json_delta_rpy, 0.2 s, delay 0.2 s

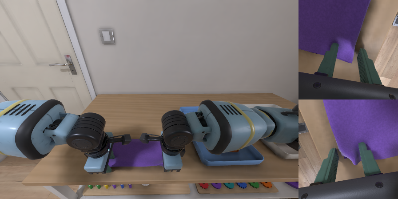R 443 -65 781, 9 2 -100, 100 2 9, 36. L 439 151 780, 11 -2 -99, -99 -2 -11, 34. Base. Head 0 32. Camera 245 0 1188, 85 0 -53, 0 -100 0

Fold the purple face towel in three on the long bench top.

{"right": {"position": {"x": 0.4, "y": 0.2, "z": 0.7}, "rotation": {"roll": -0.2, "pitch": 1.2, "yaw": 0.1}, "grip": 0.22}, "left": {"position": {"x": 2.4, "y": -0.7, "z": 0.2}, "rotation": {"roll": -0.1, "pitch": 0.1, "yaw": 0.0}, "grip": 0.19}}
